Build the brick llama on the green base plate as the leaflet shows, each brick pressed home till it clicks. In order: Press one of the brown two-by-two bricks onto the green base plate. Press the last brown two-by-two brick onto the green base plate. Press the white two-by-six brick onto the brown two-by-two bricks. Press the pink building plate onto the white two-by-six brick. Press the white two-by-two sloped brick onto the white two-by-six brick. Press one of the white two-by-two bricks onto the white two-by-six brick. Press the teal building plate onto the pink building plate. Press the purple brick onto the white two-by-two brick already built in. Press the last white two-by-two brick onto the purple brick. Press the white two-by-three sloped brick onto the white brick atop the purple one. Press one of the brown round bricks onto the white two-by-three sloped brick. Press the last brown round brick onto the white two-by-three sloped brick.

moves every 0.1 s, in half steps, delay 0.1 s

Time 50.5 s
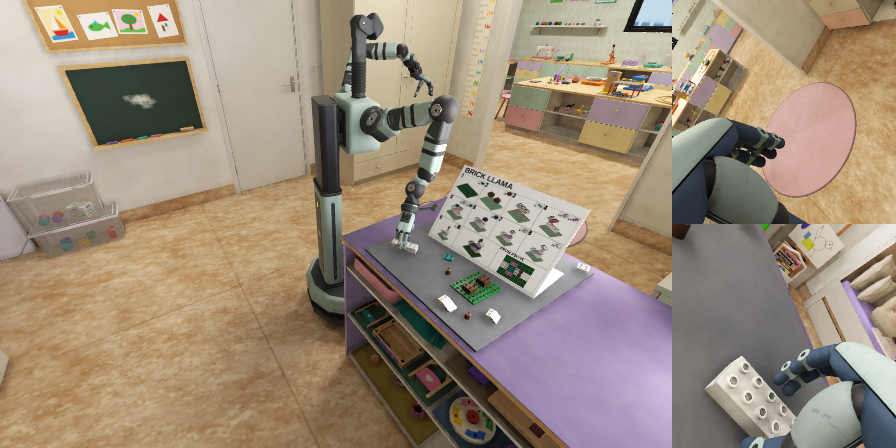C532 R561676489500600500451500413048t513509604i520569605m506569605r491533555e587562518 L620589715500600500404500472080t513510603i518411604m503411605r489410602e529535722

hold
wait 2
Rt500504500i500497500m500497500
Rt500506500i500495500m500495500
Ri500495500m500495500
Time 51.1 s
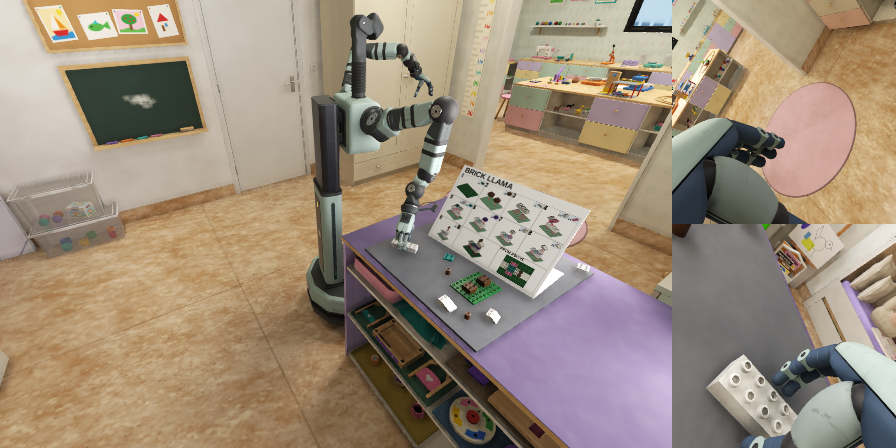C532 R561676489500600500451500413043t513511604i520567605m506567605r491533555e587563518 L620589715500600500404500472080t513510603i518411604m503411605r489410602e529535722

Rt500505500i500495500m500495500
Rt500504500i500495500m500495500
Rt500504500i500495500m500495500
Ri500495500m500495500
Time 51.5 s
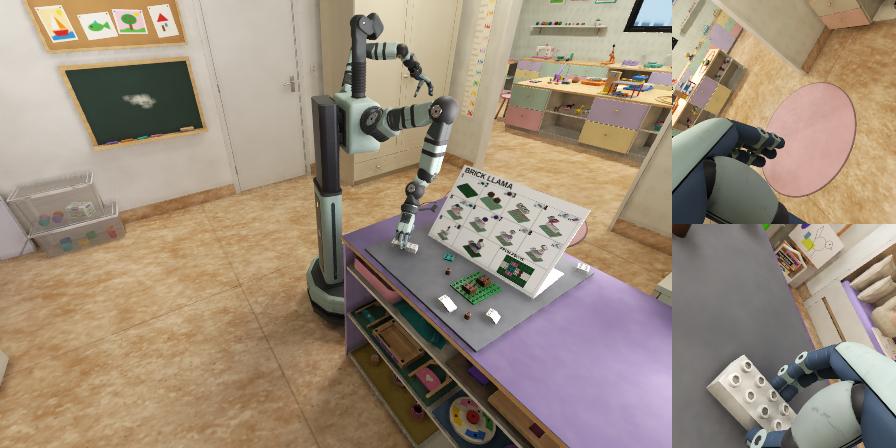C532 R561676489500600500451500413032t513516604i520561605m506561605r491533555e587562518 L620589715500600500404500472080t513510603i518411604m503411605r489410602e529535722

Rt499503500i500495500m500495500
Rt499499500i500499500m500499500
Rt501513498i499494499m500495498r500500499
Rt502526492i499488496m499489495r500500498
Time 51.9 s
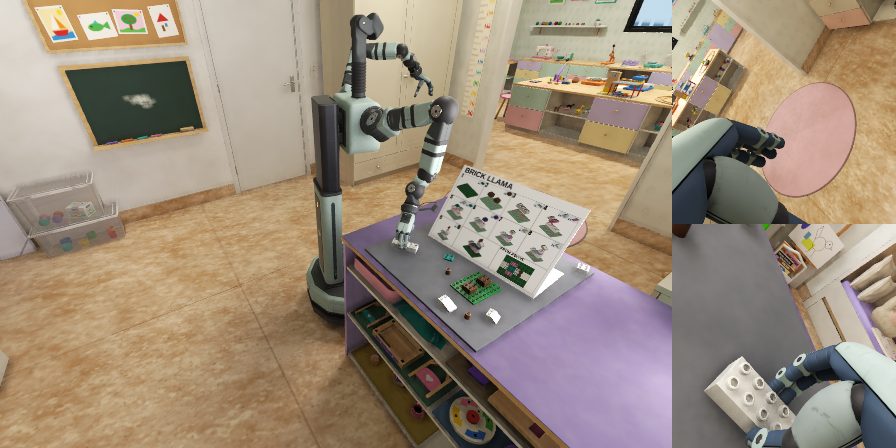C532 R561676489500600500451500413027t513518604i520558606m506558605r491534555e587562518 L620589715500600500404500472080t513510603i518411604m503411605r489410602e529535722

Rt504535486i498483494m499485493r500500497
R496492502t504533487
R496482502t504533487i498482494m499483494r500500498
R502472495500498500500r500500498e495472512
R510464484500492500500t504533486m499483493r500500498
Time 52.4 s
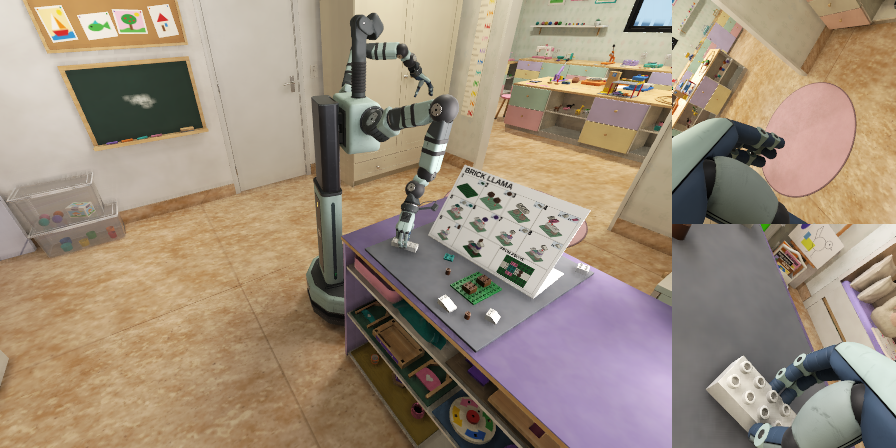C532 R561675489500600500451500413025t513519604i520557605m505558605r492534552e587561519 L620589715500600500404500472080t513510603i518411604m503411605r489410602e529535722

R527466469500484500500
R543474452500474500500i497482494r500501498
R557482439500468500500
R565486428500462500500
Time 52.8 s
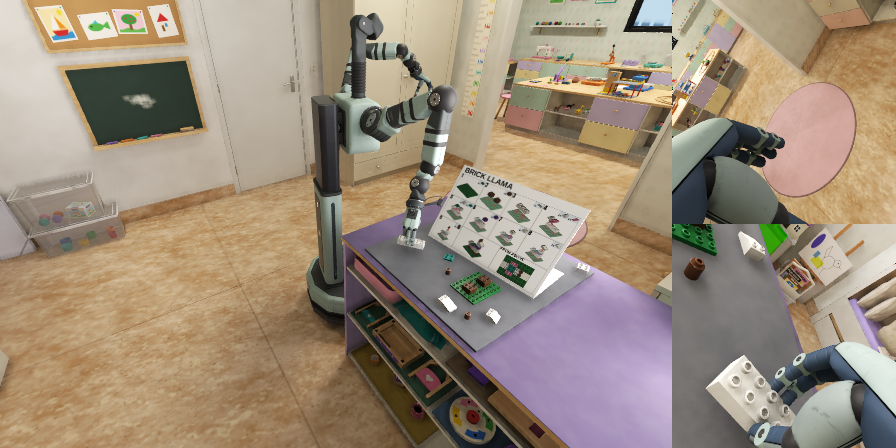C532 R567668483500600500462500408025t513519604i520557605m504557605r491534550e586554522 L620589715500600500404500472080t513510603i518411604m503411605r489410602e529535721

R568488424500460500500r500501498
R566486421500458500500
R565486419500458500500
R568488420499458498500
